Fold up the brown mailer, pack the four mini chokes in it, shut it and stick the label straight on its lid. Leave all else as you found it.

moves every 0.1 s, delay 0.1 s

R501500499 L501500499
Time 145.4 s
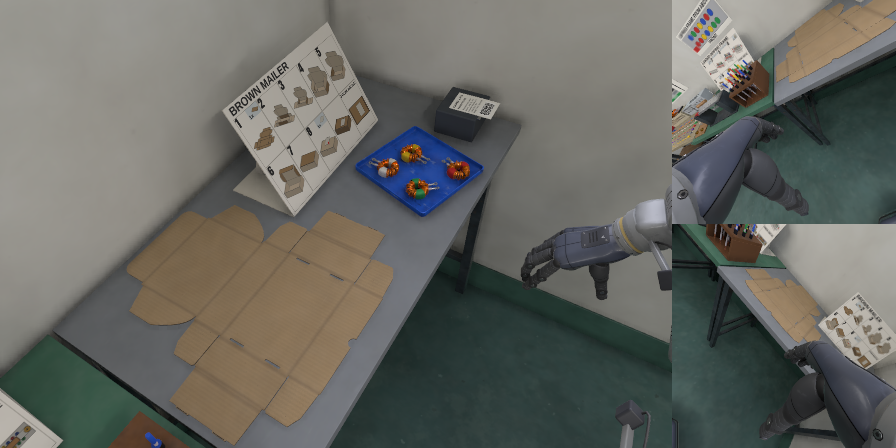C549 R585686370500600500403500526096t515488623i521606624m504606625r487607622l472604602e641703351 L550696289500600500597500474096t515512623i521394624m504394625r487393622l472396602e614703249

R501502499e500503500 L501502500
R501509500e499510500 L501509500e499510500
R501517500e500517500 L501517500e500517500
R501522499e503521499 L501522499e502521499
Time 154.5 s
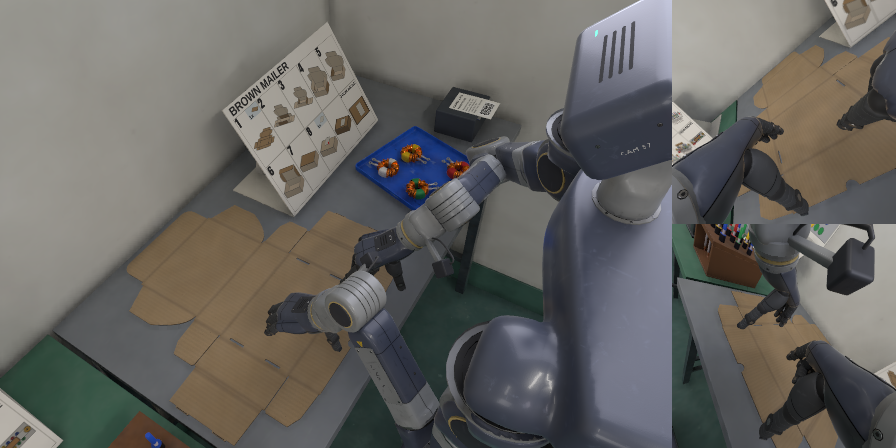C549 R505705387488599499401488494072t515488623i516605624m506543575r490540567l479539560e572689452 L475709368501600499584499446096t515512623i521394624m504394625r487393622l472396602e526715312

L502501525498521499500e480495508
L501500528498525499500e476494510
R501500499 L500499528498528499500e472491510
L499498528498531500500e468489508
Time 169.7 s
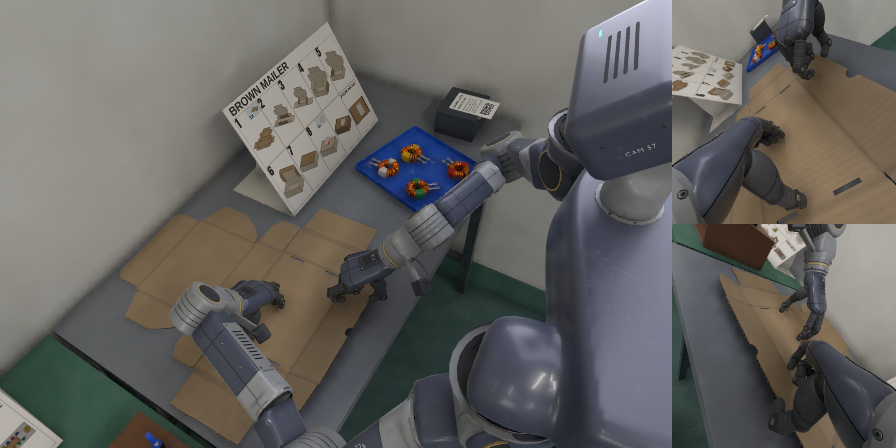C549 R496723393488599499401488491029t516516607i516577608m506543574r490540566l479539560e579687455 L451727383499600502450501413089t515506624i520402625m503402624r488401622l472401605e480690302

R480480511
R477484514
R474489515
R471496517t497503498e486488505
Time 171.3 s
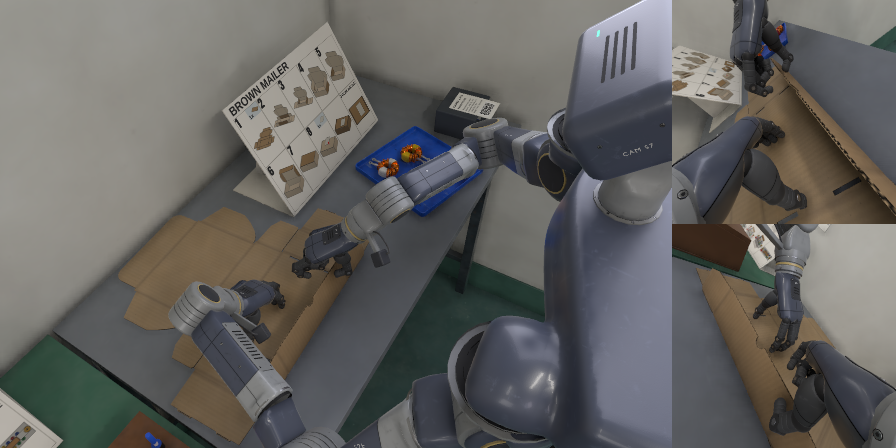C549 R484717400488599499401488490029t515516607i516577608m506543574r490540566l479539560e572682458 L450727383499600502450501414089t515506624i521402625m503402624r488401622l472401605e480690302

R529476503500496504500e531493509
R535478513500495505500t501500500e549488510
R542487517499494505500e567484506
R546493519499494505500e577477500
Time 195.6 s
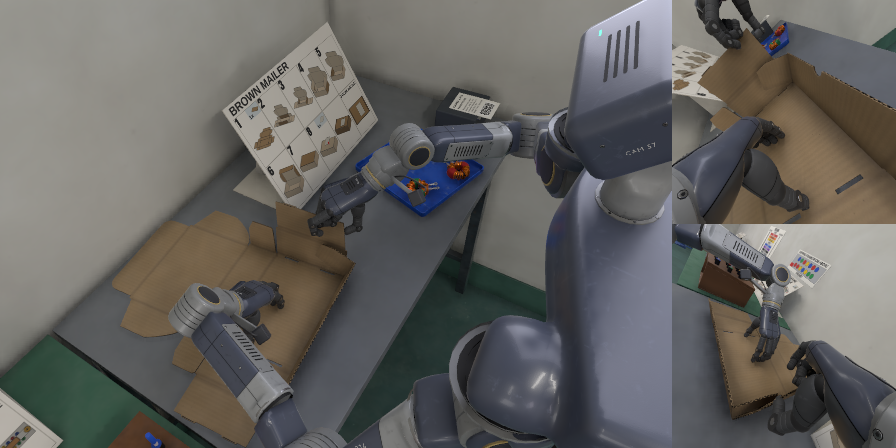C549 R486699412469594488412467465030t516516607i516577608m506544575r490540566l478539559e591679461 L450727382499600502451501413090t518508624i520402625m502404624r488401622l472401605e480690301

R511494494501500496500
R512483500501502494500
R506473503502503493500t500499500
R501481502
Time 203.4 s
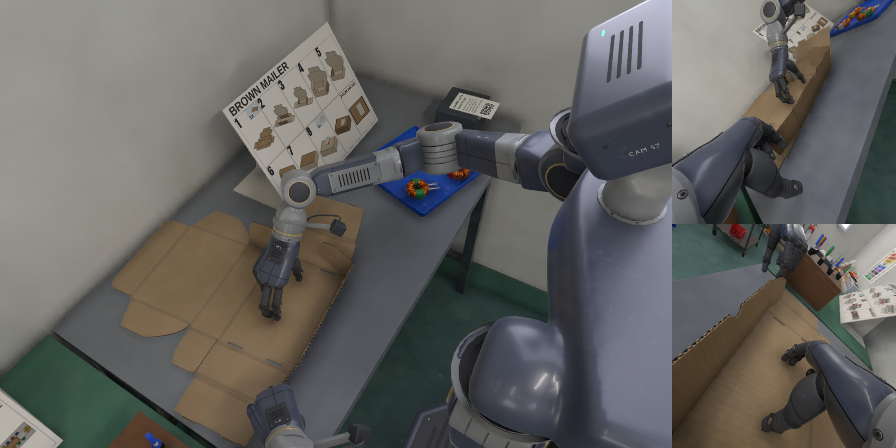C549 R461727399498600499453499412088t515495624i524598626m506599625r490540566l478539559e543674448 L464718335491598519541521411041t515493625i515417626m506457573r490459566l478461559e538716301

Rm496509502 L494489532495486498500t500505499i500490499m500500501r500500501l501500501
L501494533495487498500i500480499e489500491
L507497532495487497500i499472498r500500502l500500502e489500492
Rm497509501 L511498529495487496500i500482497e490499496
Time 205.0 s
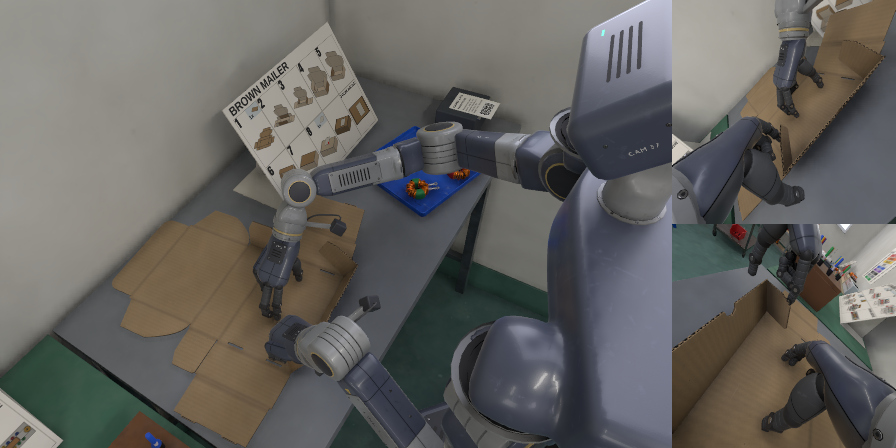C549 R461727399498600499453498412088t515495624i524598626m506599625r490540566l478539559e543674448 L471714358497600503572504431050t515498624i515409626m506457574r490459566l478461560e530715296

Rt501509501 Li501502500
hold
Rt501508501 Li501501500
hold
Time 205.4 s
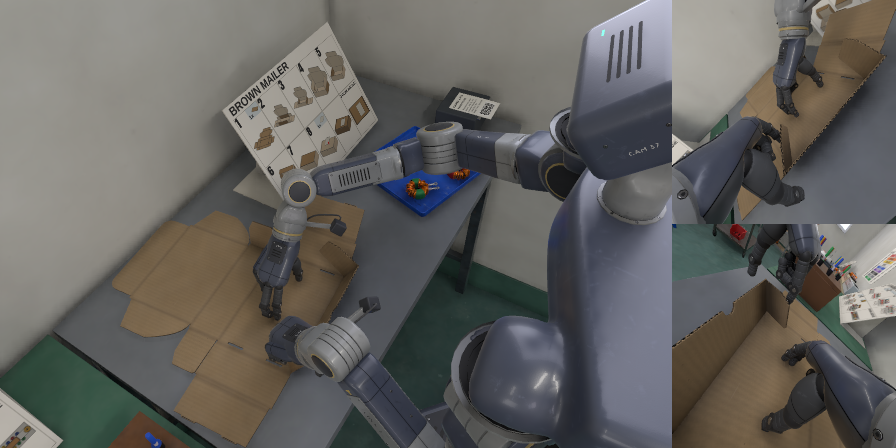C549 R461727399498600499453498412088t515495624i524598626m506599625r490540566l478539559e543674448 L471715358497600503572504431050t515498624i515410626m506457574r490459566l478461560e531715296

L498502501t500497498i500505493
L497504504500499500500t500495495i500504494
L497505506500498499500t500494492i500504492
L496505506500498499500i500503492
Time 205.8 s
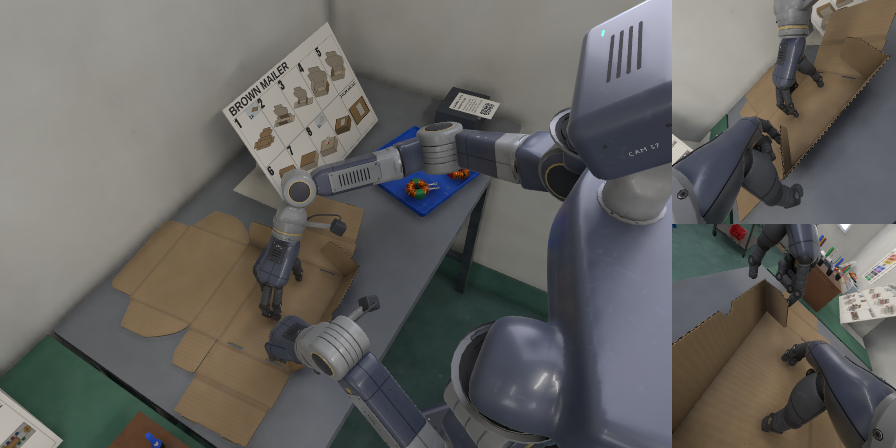C549 R461727399498600499453498412088t515495624i524598626m506599625r490540566l478539559e543674448 L471716359497600503573504432042t515493620i515415619m506457574r490459566l478461560e530715296

L496505506500498500500t500495492i500504493
L496505506500498500500t500494491i500504492
L497505505500498500500t500495492i501505494
L497505505500498500500t500498497i501505496
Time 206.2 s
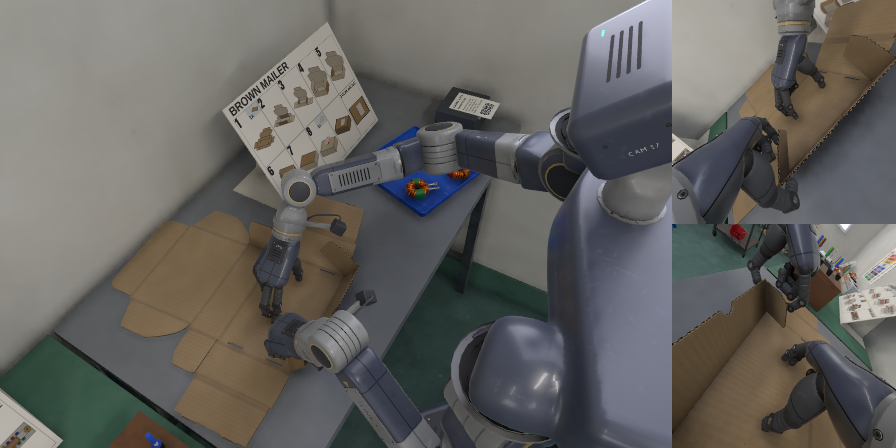C549 R461727399498600499453498412088t515495624i524598626m506599625r490540566l478539559e543674448 L470717361497600502575504435033t515486610i515420609m506457574r490459566l478461560e529715296

L497505506500498499500t500502502i501505498
Rm497508500 L496505506500498499500i501504499
Rt501509502 L496505506500498500500i501505500
L496506506500498500500i501505501
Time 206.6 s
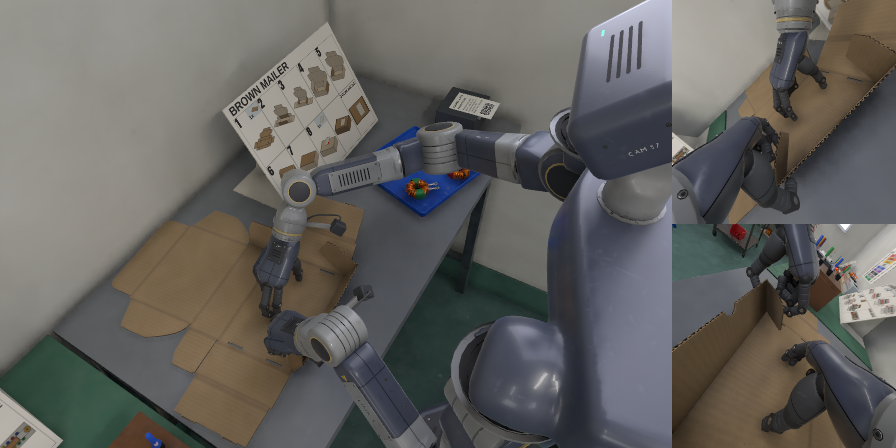C549 R461727399498600499453499412088t515495624i524598626m506598625r490540566l478539559e542674448 L469719364497600502578504437032t515488611i517426607m506457574r490459566l478461560e527715295

L497506505t500495499i500502500
L498503502500499500500t500490498i500504498m500500497r500500497l501500498
Lt501485497i501507496
Lt501488498i502508497m500500497r500500497l501500497
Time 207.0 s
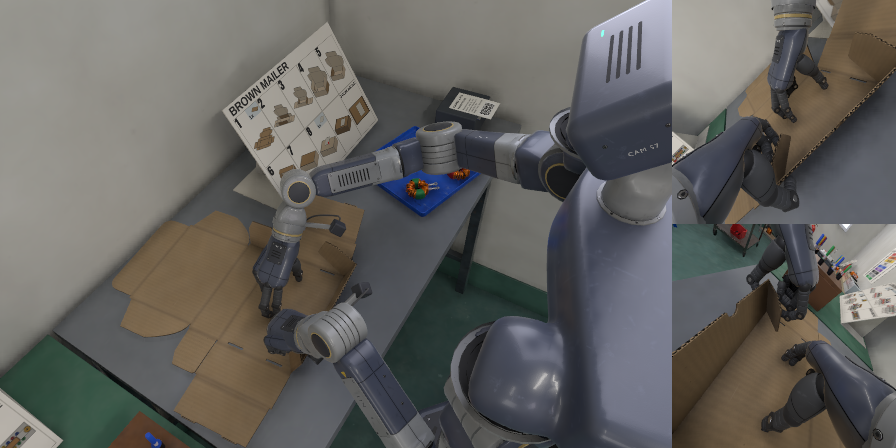C549 R461727398499600500453499412088t515495625i524598626m506598624r490540566l478539559e542674448 L469720365497600502579504438023t515481610i517431606m506457572r490459564l479461558e526715296

Rm497508502 L498501501t501490495i501507498m500500497r500500497l501500497
Lt501493495i500505500m500500497r500500497
Lm500500497r500500497l500500498
Lt502493496i501505499l500500498
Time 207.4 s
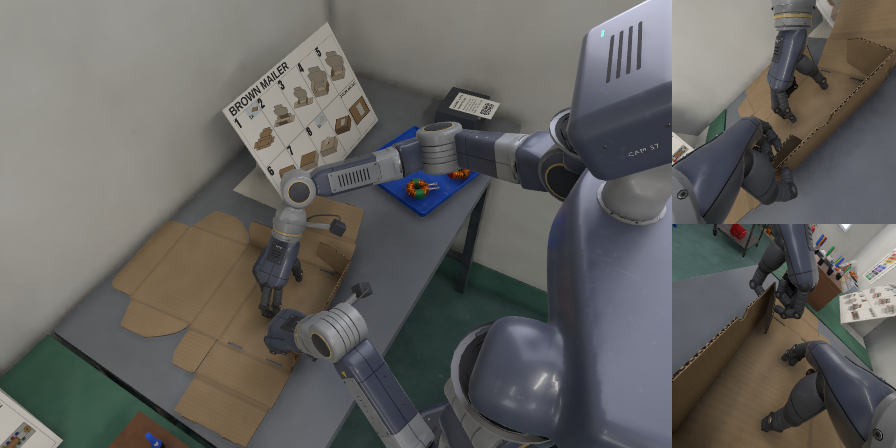C549 R460727398498600499453499412088t515495625i524598626m506598625r490540566l478539559e542674448 L469720365497600502579504438011t516474606i518438605m506456569r490460561l479460555e526715296

L498500500t501498500i500499501m500500501r500500501l501500500
Lt499505502i498490503m500500502l500500503
Rt500508501 L498499500t499511501i497483503r500502503
L497497500t499511501i498486502m500500503r500500505l500500503
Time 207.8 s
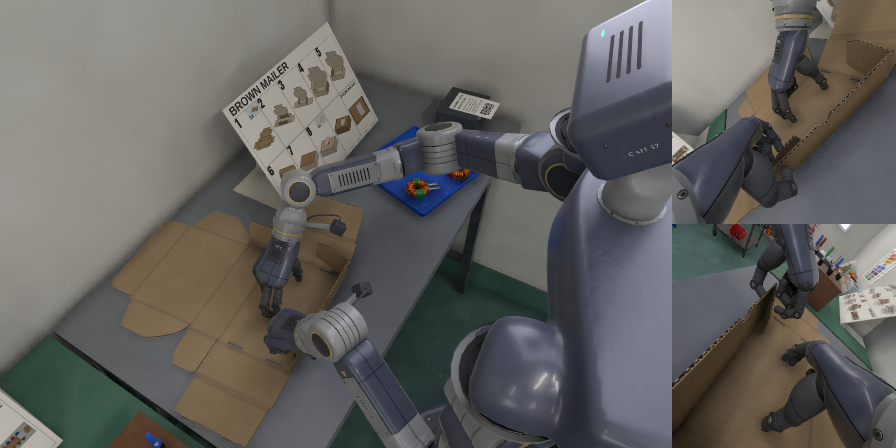C549 R461727399498600499453498412088t515495625i524598626m506598625r490540566l478539559e543674448 L469720365497600502579504438019t516477607i517431607m506456570r490460562l479461557e526715295

L495488499500501500500t499509499m500500503l500500502
Rm498509501 L493479496501503501500t499506499m500500504l500500502
L490475493502507501500i500499500m500500503e471492491
L484476492502510501500t499501499
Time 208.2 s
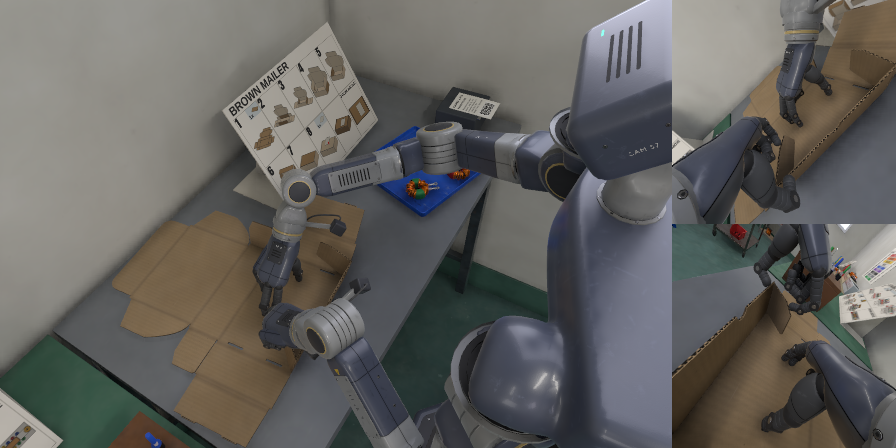C549 R461727399498600499453498412088t515495624i524598626m506598625r490540566l478539559e543674448 L467711364495600504575506434031t516486607i516423608m506456574r490460566l479461559e516712293

L474479492502513502500t500499500
L464483494503514502500t501498500
L454492497502511501500
Rm497509501 L448501500501507501500
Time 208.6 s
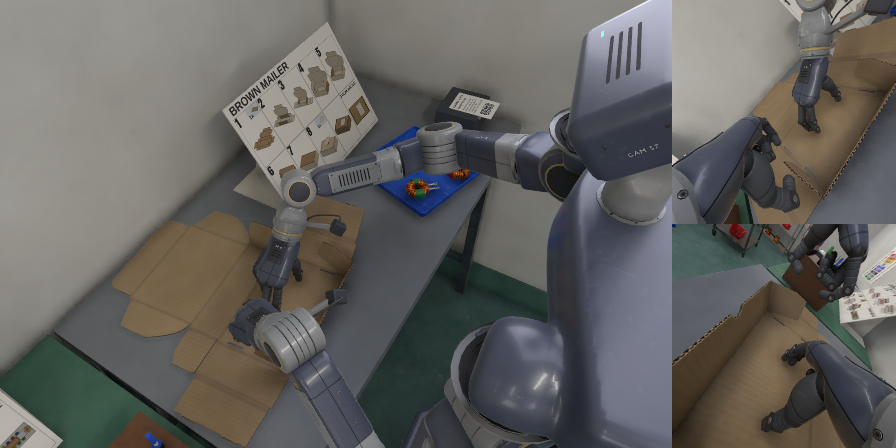C549 R460727399498600499453498412088t515495624i524598626m507598625r490540566l478539559e543674448 L452704361494599508561510421030t516484607i516423608m506456575r490460566l479461559e502706287

L446505502501506500500
L447506502501506500500
L449508502501506501500e476481499
L452513503501507501500
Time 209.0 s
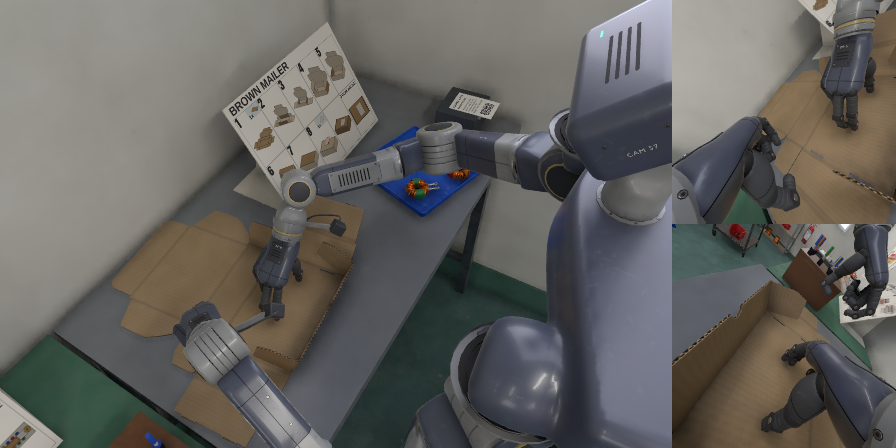C549 R460727399498600499453498412088t515495624i524598626m507598625r490540566l478539559e543674448 L430706361494599509553511416029t516484607i516423608m506456575r490460566l479461559e490697286

L454521504501508500500
L456528505501509500500
L459533506500510501500
L464532507500510501500
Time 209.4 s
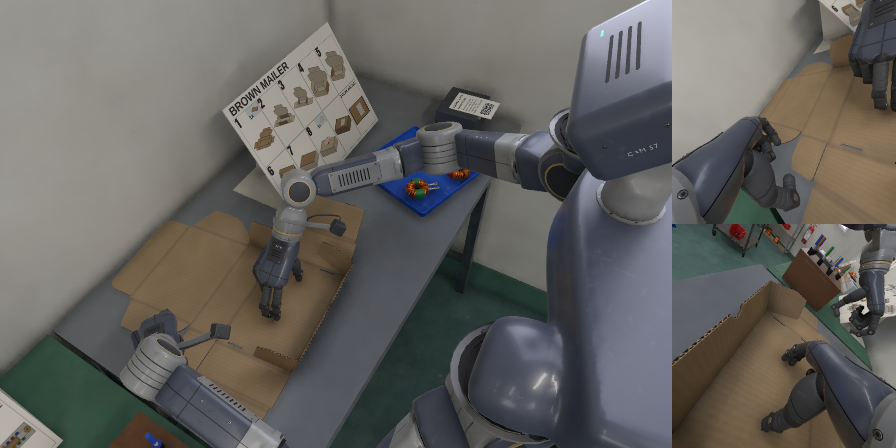C549 R460727399498600499453498412088t515495624i524598626m507598625r490540566l478539559e543674448 L410716362495599511541512409029t516484607i516423608m506456575r490460566l479461559e481690291

L479521504500506501500
hold
Rm496509501
hold
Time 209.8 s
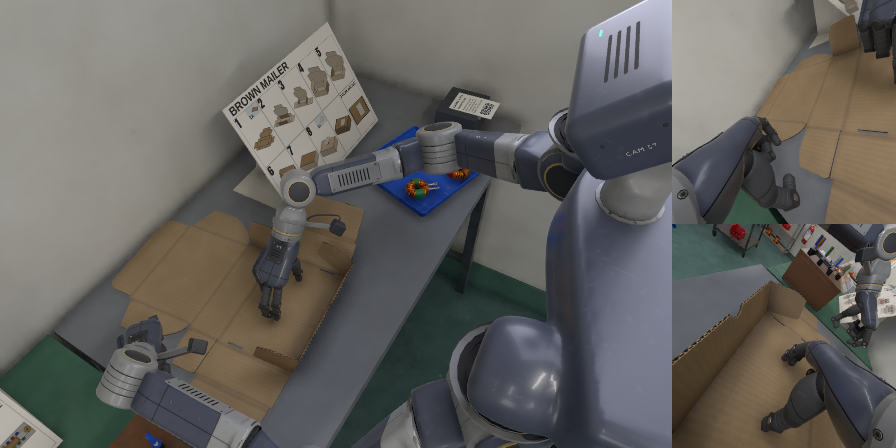C549 R460727399498600499453498412088t515495624i524598626m507598625r490540566l478539559e543674448 L405720363495599511535512407029t516484607i516423608m506456575r490460566l479461559e478687294

hold
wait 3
L499502501
Rt499509502
L499502500
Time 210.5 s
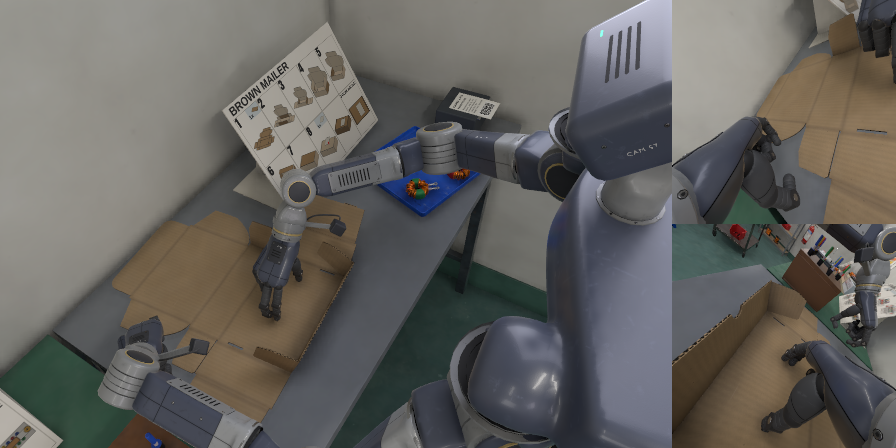C549 R460727399498600499453498412088t515495624i524598626m506598625r490540566l478539559e543674448 L405721363495599511536512407029t516484607i516423608m506456575r490460566l479461559e479687294

hold
Rm496510501
L499505500
Rt499508501 L500518502
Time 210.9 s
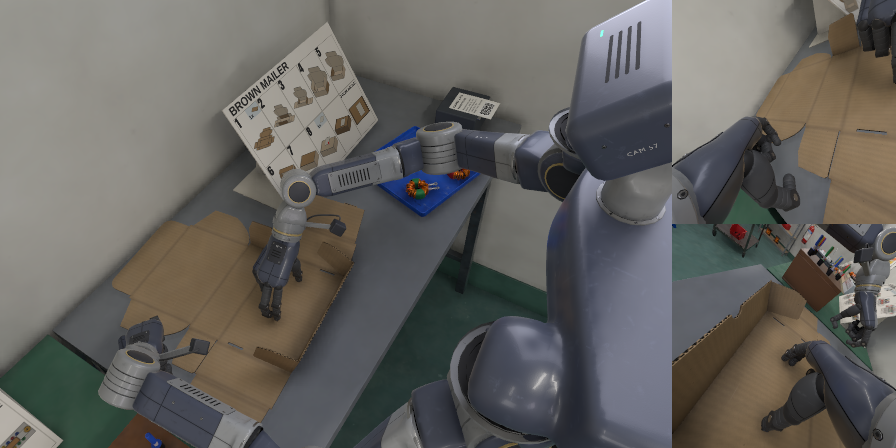C549 R460727398498600499453498412088t515495625i524598626m506598625r490540566l478539559e543674448 L406721363495599511536512407029t516484607i516423608m506456575r490460566l479461559e479688294

L500529503500500499500
L499527503
Rt500507501 L499519504
L501511506
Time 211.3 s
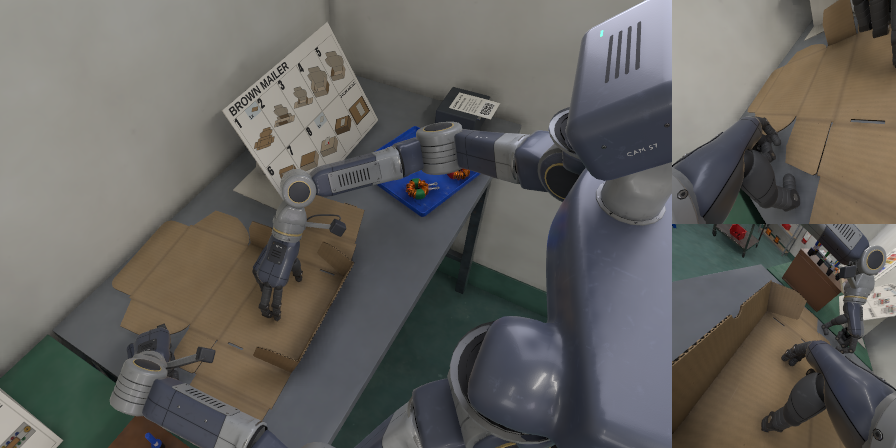C549 R461727398498600499453498412088t515495625i524598626m506598625r490540566l478539559e543674448 L406731364496599511536512407029t516483607i516423608m506456575r490460566l479461559e480690296

L503508508
L505508510t501500500
Rt500507501 L505508510
hold
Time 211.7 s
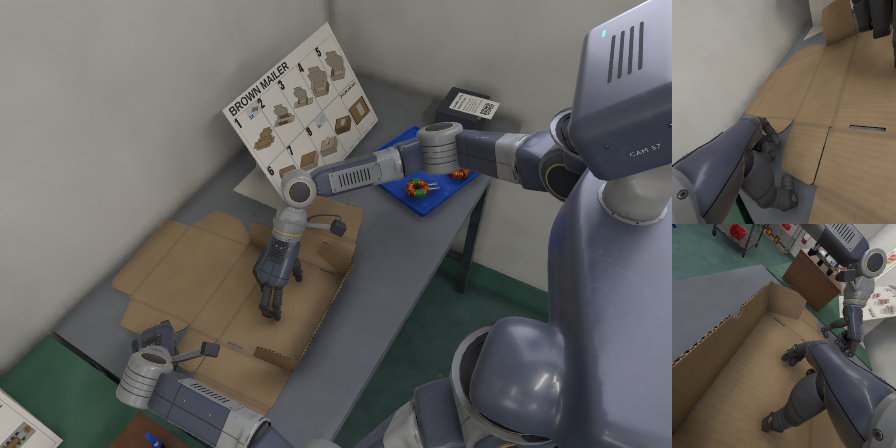C549 R461727398498600499453498412088t515495624i524598626m506598625r490540566l478539559e543674448 L407731367495599511536512407029t513484607i516423608m506456575r490460566l479461559e481690297

Rt500507501m497510501 L502507505t504500500
Rm498511500 L501506504t505500500
Lt506500500
L501505503
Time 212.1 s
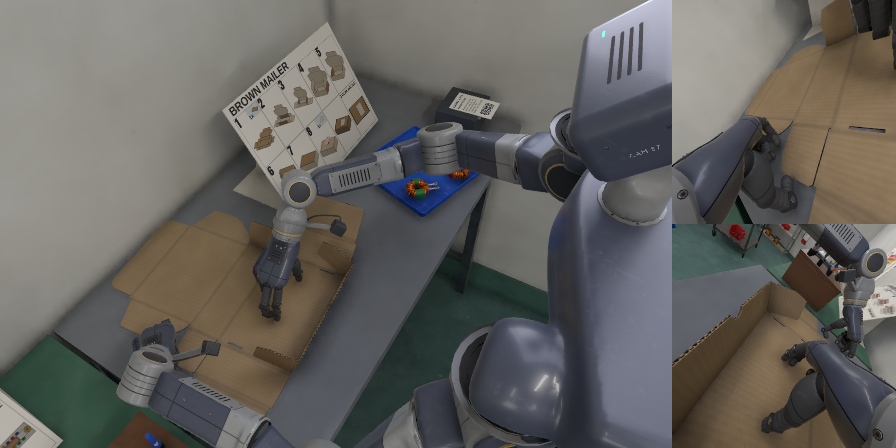C549 R460727398498600499453498412089t515494624i524598626m506598625r490540566l478539559e543674448 L407731367495599511536512407030t513484607i516423608m506456575r490460566l479461559e480690297

Lt507499500
Rt500507501 L501503503t507499499
L501499503
Rm497512501 L502492504t507499499e498498496
Rt500508501 L503485506t507499499
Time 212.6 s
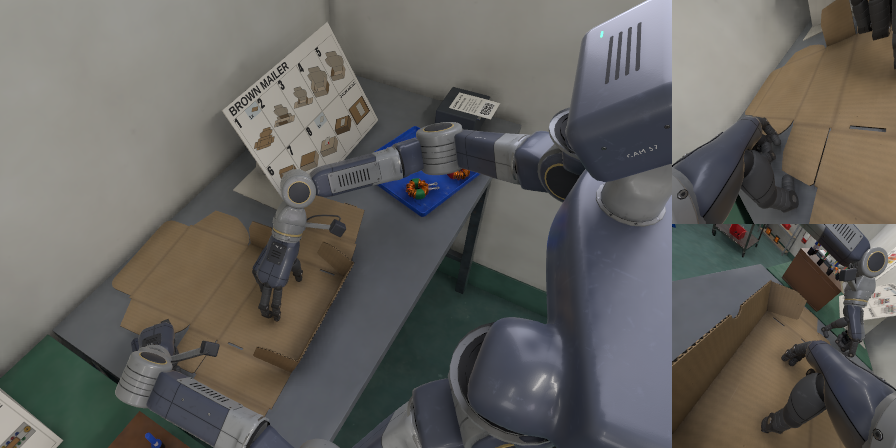C549 R460727398498600499453498412089t515494624i524598626m507598625r490540566l478539559e543674448 L407730367496599511535512407029t514484607i516423608m506456575r490460566l479461559e480690296

L505482509
L506483511t507499499
L505491510
Rt500509502 Lt508499499
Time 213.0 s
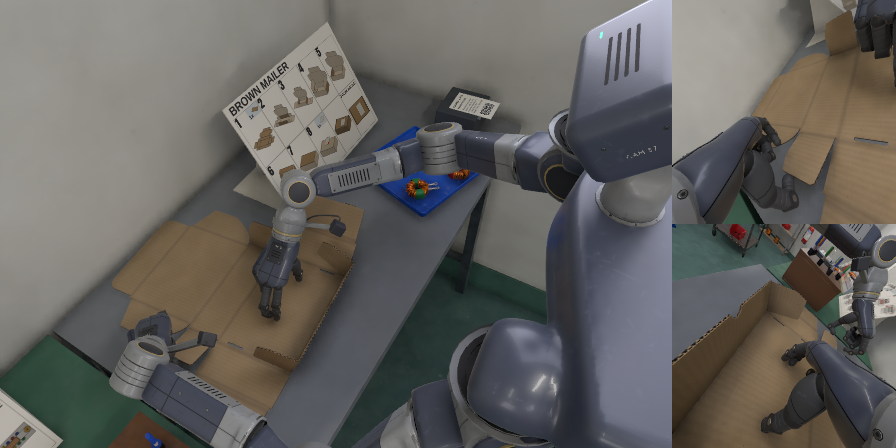C549 R460727398498600499453498412089t515494624i524598626m507598625r490540566l478539559e543674448 L407722368495599511535512407029t515484607i516423608m506456575r490460566l479461559e478688296

hold
Rm497513501 L503503506
Lt507499499
hold
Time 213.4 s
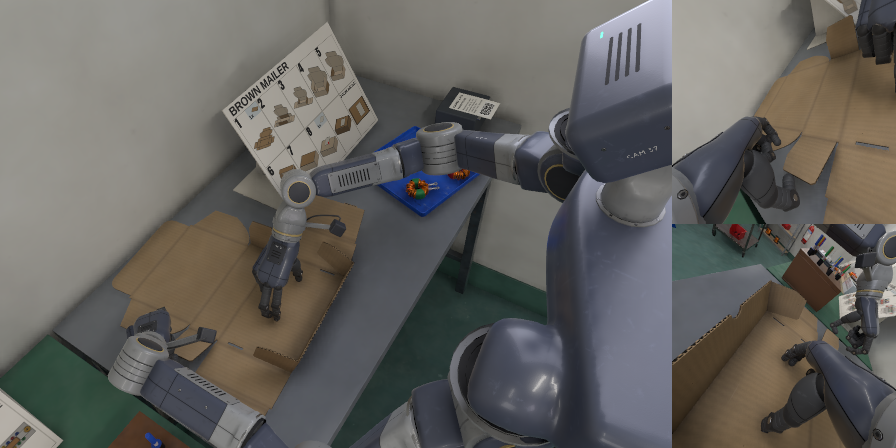C549 R460727398498600499453498412088t515494624i524598626m507598625r490540566l478539559e543674448 L407722368495599511535512407029t516484607i516423608m506456575r490460566l479461559e478688296

L505502508
Rt499509501 L509493514
Rm496513500 L513486521
L516487527
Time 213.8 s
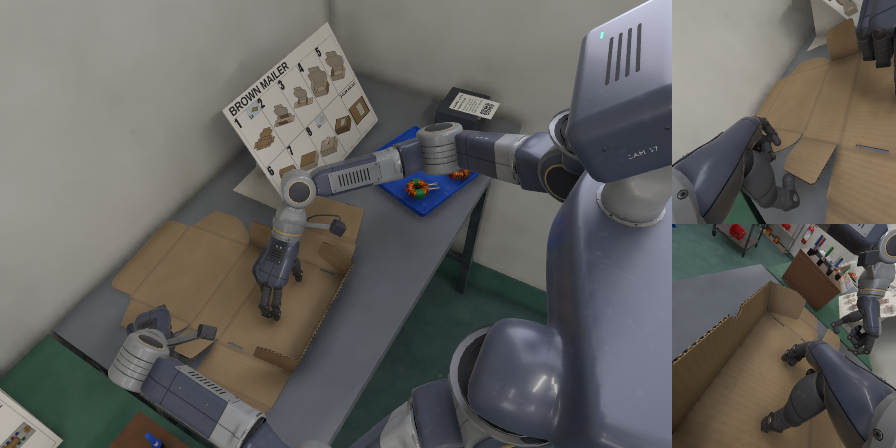C549 R460727398498600499453498412088t515495624i524598626m507598625r490540566l478539559e543674448 L408718371495599511535512407029t516483607i516423608m506456575r490460566l479461559e477687297

Rm496514500 L517493530t507499499
L518502532t507501499
Rm497513500 L518511532
L517520532t503505501e504505512
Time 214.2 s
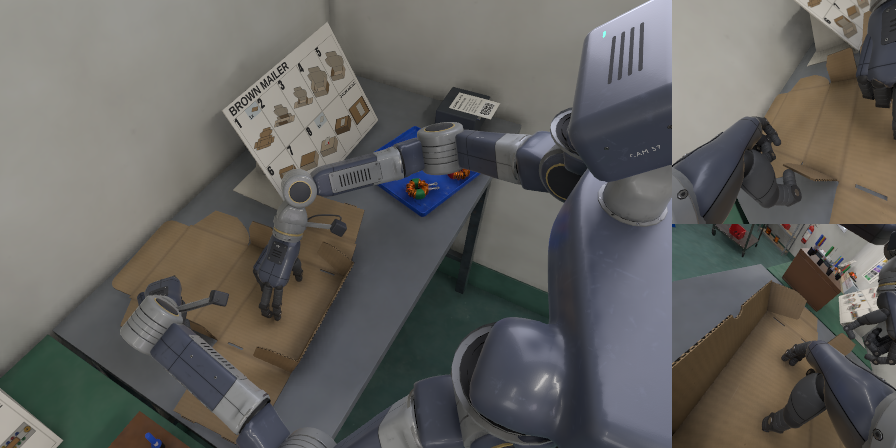C549 R461727399498600499453498412088t514496624i524598626m506600625r490540566l478539559e543674448 L415712383495599511535512407023t521478605i516423608m506456575r490460566l479461559e476686302

Rt500507501m498510500 L515525531t502507501
Rt500507501m498509500 L513521528
Rm498508500 L512524523t500504500
Rm498507501 L508524516t498503500
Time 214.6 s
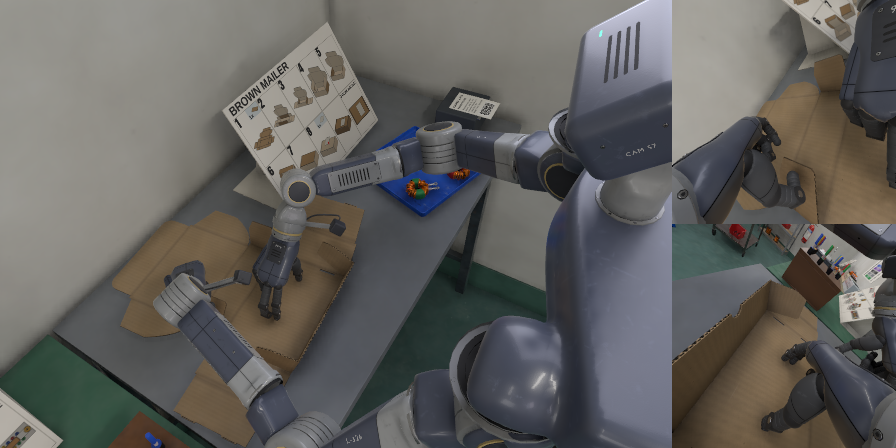C549 R460727399499600499453499412089t516496624i524598626m506602625r490540566l478539559e543674448 L421722396496599511536512407030t523484607i516423608m506456575r490460566l479461559e478689308

Rm498506501 L504519510t497502500
L501511505t496501499
Rt499508501m498505501 L498501499t495500499
Rm499504501 L493488490t494499499
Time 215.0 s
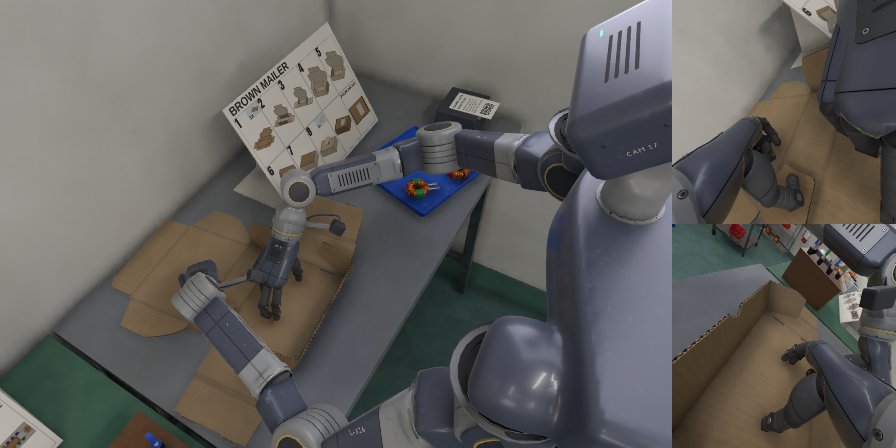C549 R460727399498600499453499412090t516495624i524598626m506602625r490540566l478539559e542674448 L423727400496599511536512407031t520485607i516423608m506456575r490460566l479461559e480690310

Rt498508502 L488476481t495499499
Rt498509502m499503501 L484476473
Rt498510502 L483481469t500499500
Rt498510501m499503501 L485480469t501500500e494494482
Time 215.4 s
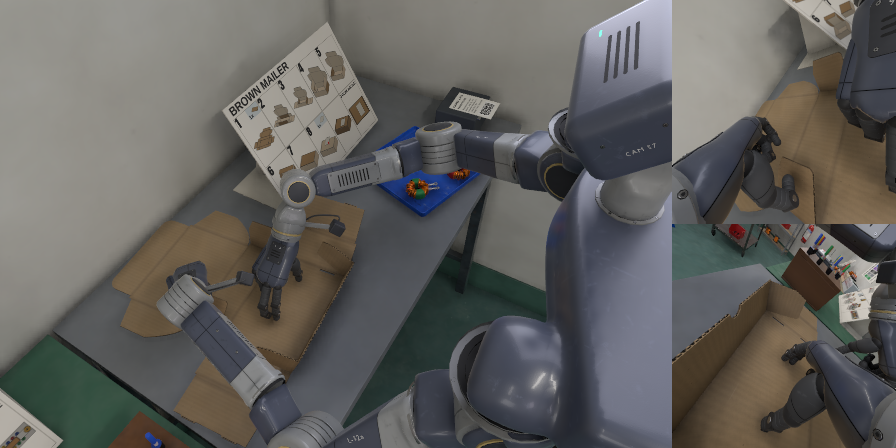C549 R460727398498600499453499412090t516495625i524598626m506601625r490540566l478539559e542674448 L418719391495599511536512407029t514484607i516423608m506456575r490460566l479461559e478688304

Rt499507501i499498500m500499501 L490476470501500500500e496495480
Rt499511502i499495501m500495501r500501498l501500498 L502474468501499500500t501500500
Rt499515502i499494501m500492501r500500497 L515475466500497500500
Rt499514502i500496501m500494501l501501497 L525486463500496500500
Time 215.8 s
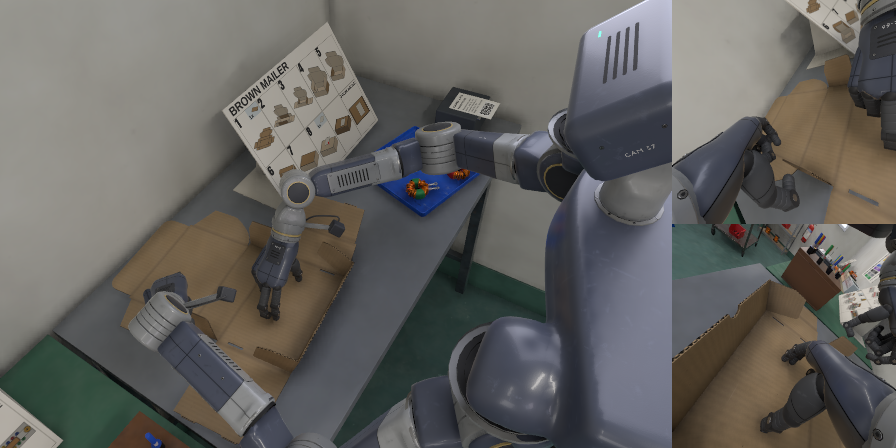C549 R460727398499600499453499412090t516493624i524596626m506600624r490540565l479539558e542674448 L418708377495599513537514408029t516484607i516423608m506456575r490460566l479461559e479689294

Rt499512501i500497500m500495501r500500497 L530496460500495499500
Rt499511501i500498500r500500497l501500498 L531499459499495499500
Rm500496501l500500498 L532499460498495499500e530519477
Rt499509501i500499500r500500497l500500498 L532501461499495499500e533518480
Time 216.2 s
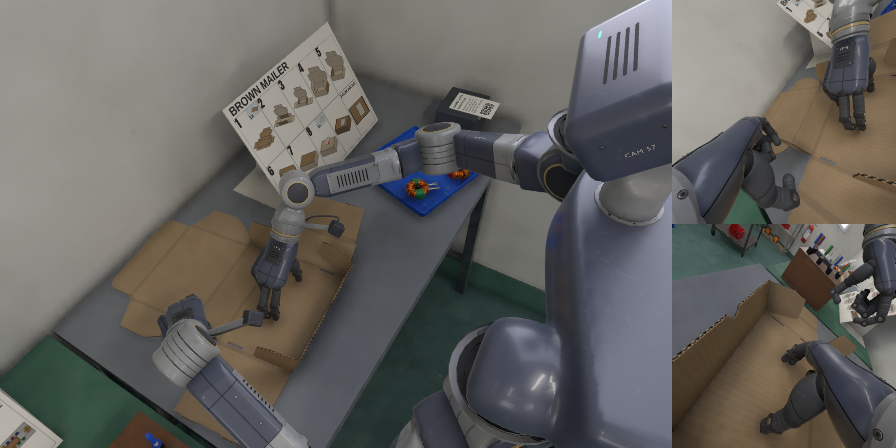C549 R460727398499600499453498412090t516492624i524596625m507599624r490540562l479540556e542674448 L432704359493599512544514411029t516484607i516423608m506456575r490460566l479461559e493699283

Rt499508501i500500501r500501498 L531506461499496498500
Rt499507501m500497501 L527515460499496498500
Rt499506501i500501500r500501501l500500501 L522524460499496499500
Rt499505501m500497501r500501502l500500502 L517532463499497499500
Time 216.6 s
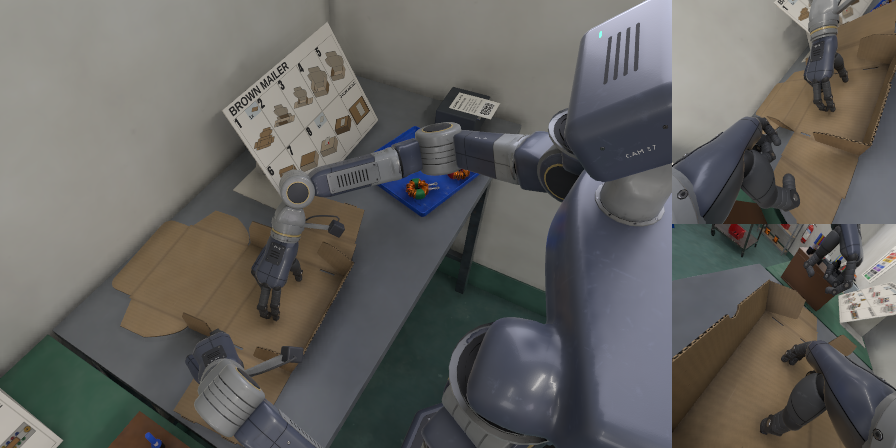C549 R460727398499600499452498412090t516493623i524596626m507600624r490541559l479540554e542674448 L445708342493599511550513414029t516484607i516423608m506456575r490460566l479461559e514709281

Rr500500503 L513534469499498499500
Rt499504501i500501500m500498501l501499502 L507521483
Rr500500502l501499502 L502507496
Rr500500502
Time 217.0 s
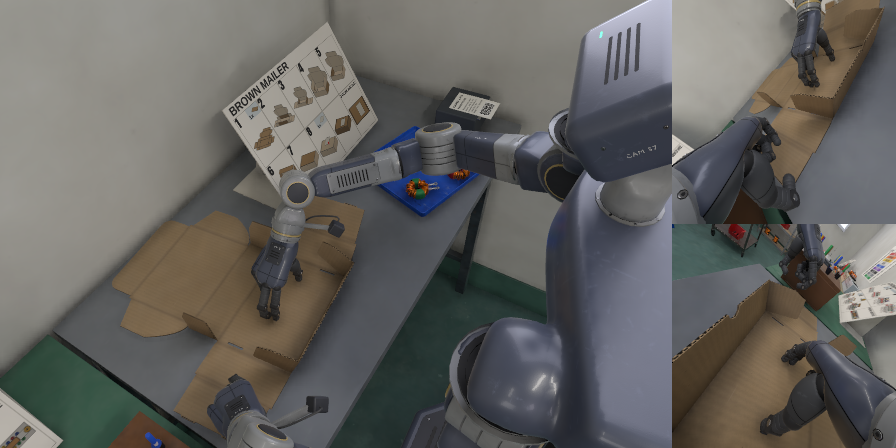C549 R460727398499600499452498412090t516493623i524596626m506600624r490541562l479540556e542674448 L451719331493599511552513416029t516484607i516423608m506456575r490460566l479461559e526713287

hold
Rl500500501
L499501500
L499504501
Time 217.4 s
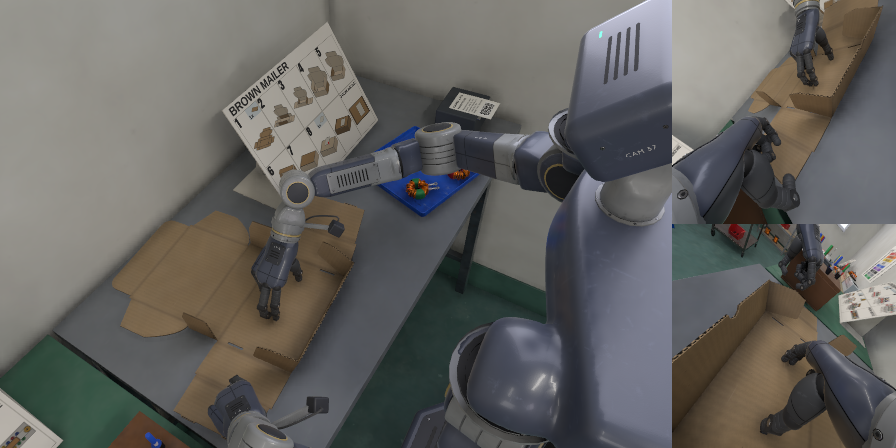C549 R460727398499600499452498412090t516493624i524596626m506600624r490541564l479539558e542674448 L451719332494599510552512416029t516484607i516423608m506456575r490460566l479461559e526713287

Rr500500501 L497513502
L496522503
L495524503
L496522503
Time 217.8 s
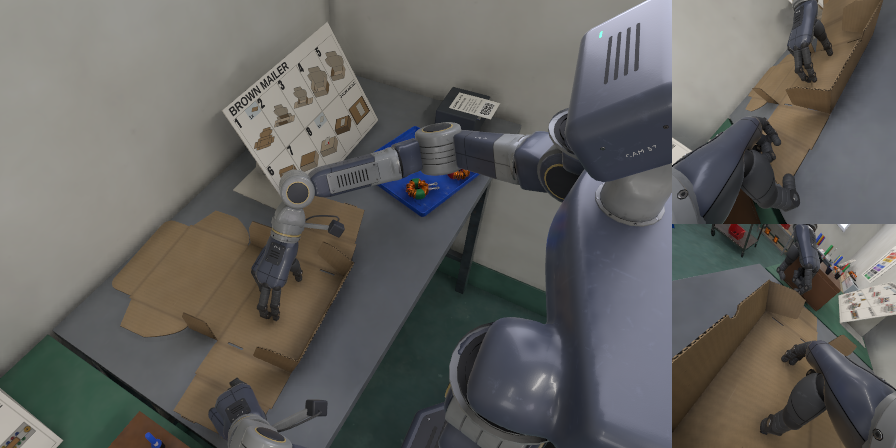C549 R460727398499600499452498412090t516493624i524596626m506600624r490541565l479539558e542674448 L450725332494599510552512416029t516484607i516423608m506456575r490460566l479461559e529714290

L497519502
L496514501
L494507502
L491507504
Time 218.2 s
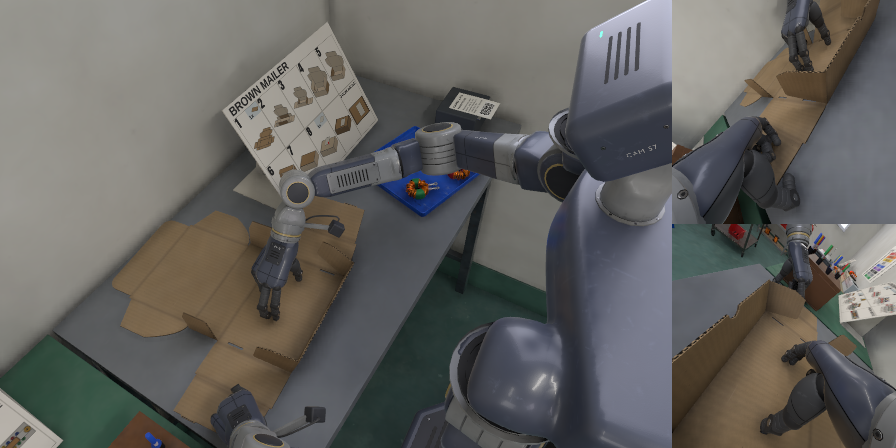C549 R460727398499600499452498412090t516493624i523596626m506600624r490541565l479539558e542674447 L448731333494599510552512416029t517483607i516423608m506456575r490460566l479461559e530714291

L489507505
L490506505t498500500
L493506504
hold
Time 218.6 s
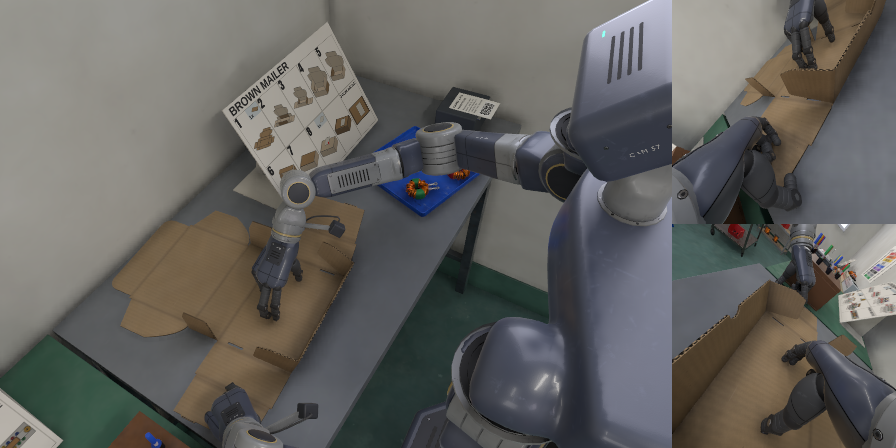C549 R460727398498600499452498412090t515493624i523596626m506600624r490541565l479539558e542674447 L446731334494599509553511416030t519485607i516423608m506456575r490460566l479461559e526714288

L496505502t496498500
L497504501
Lt495498500
Lt495498499
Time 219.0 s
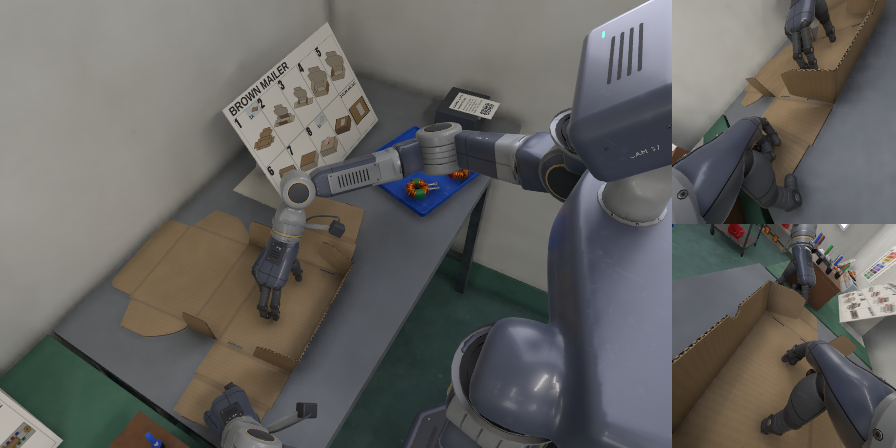C549 R460727398499600499452498412090t515493624i523596626m506600624r490541565l479539558e542674447 L446731334494599509553511416030t518485607i516423608m506456575r490460566l479461559e527714289

L498501501t494497499
L499498501
L498495501501500501500
L498493501502500501500e498498495
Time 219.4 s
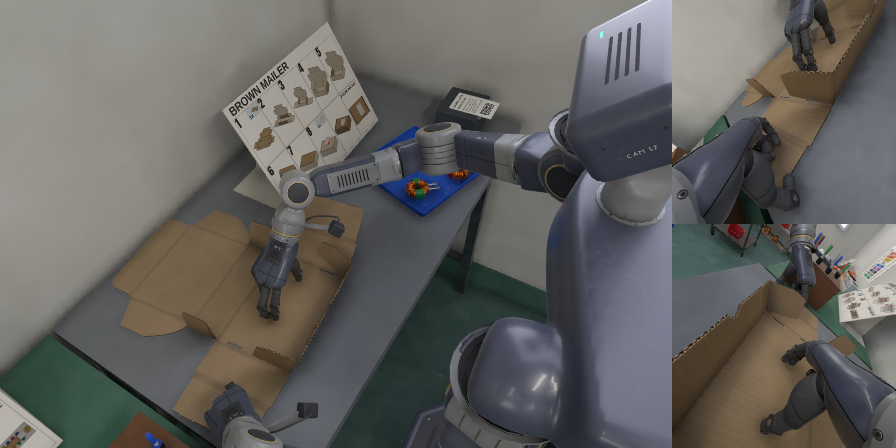C549 R460727398499600499452498412090t516493624i523596626m506600624r490541565l479539558e542674448 L446730334493599510553512416029t516484607i516423608m506456575r490460566l479461559e527714289

L498492501502500501500
L498491501502500501500
L498491502503500502500
L498491502
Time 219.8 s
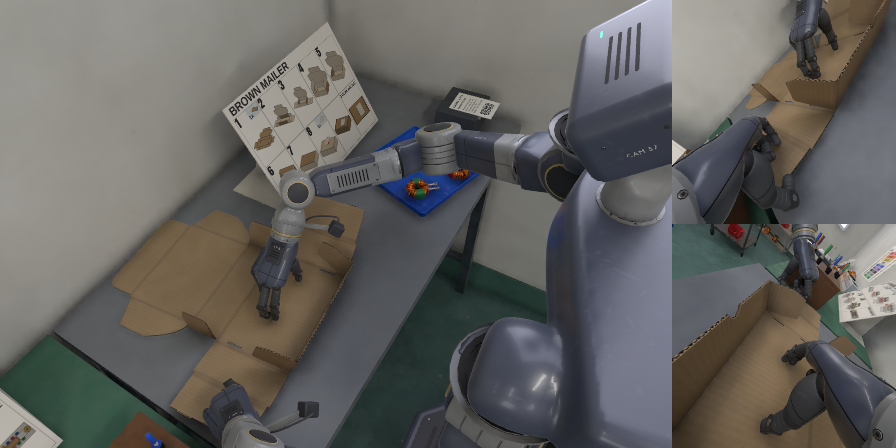C549 R460727398499600499452498412090t516493624i523596626m506600624r490541565l479539558e542674448 L446726334491599513553516416029t515484607i516423608m506456575r490460566l479461559e527714288

hold
L498498501501501500500
Lt497497498
hold
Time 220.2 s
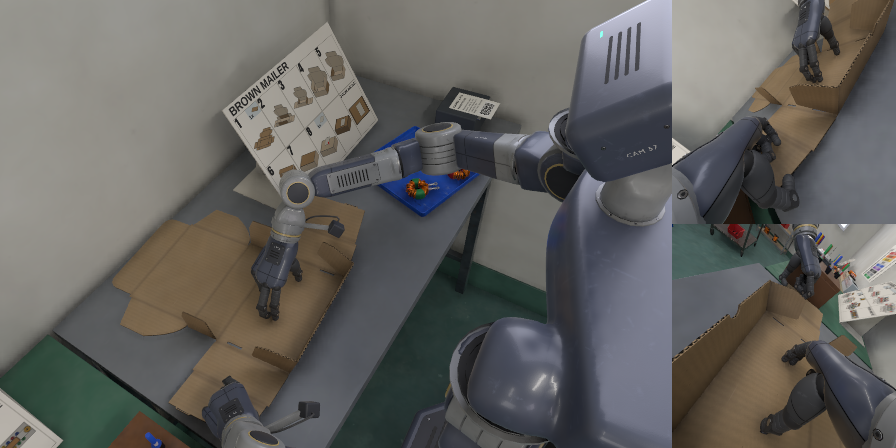C549 R460727398499600499452498412090t516493624i523596626m506600624r490541565l479539558e542674448 L446725334491598515552517416029t515484607i516423608m506456575r490460566l479461559e527714288

hold
L499494502501501501500t498498498
L500489503503502502500
L500486504504503503500
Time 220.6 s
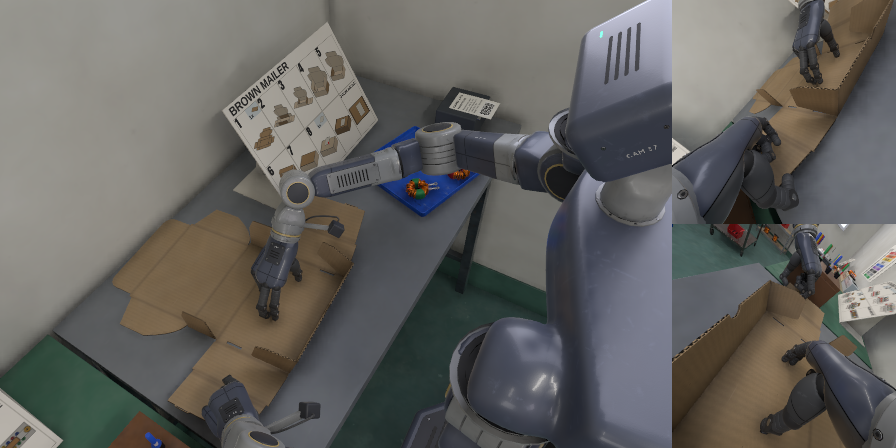C549 R460727398499600499452498412090t516493624i523596626m506600624r490541565l479539558e542674448 L446723335490598517551520416028t515483607i516423608m506456575r490460566l479461559e527713288

L501486505505504503500t499499499
L502485506505505502500
L503483508504505502500
L504481511503505502500
